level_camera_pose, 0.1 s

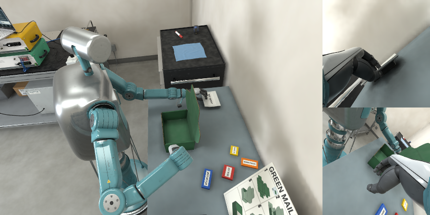R -18 871 509, 0 100 0, -13 0 99, 44, tips 15 18 124, 21 76 125, 4 76 125. L 201 959 1025, 71 70 5, -70 71 -4, 5, tips 15 -38 123, 21 -58 124, 4 -59 124. Base. Camera 988, -7 70 71, 100 9 0
R496718377500600500487500599044t500500500i500500500m500500500 L550740506571570505430571496005t500500500i500500500m500500500 B500500500

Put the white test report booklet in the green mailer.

L550737506575565504435576497000t501491497i499508497m500502499
